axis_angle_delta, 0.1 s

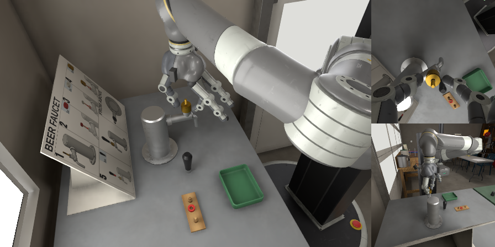R 433 -192 181, 0 0 -100, -67 74 0, 38, tips 0 -32 176, 30 124 157, 0 29 178, -30 124 157. Camera 647 355 678, -25 -67 -70, -91 41 -6

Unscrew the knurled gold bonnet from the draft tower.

position: -0.1 -0.1 0.0; rotation: 0.00 0.00 -1.00 25.0; thumb: 0.0 0.0 0.0; index: 0.0 -0.1 0.0; middle: 0.0 -0.1 0.0; ring: 0.0 0.0 0.0
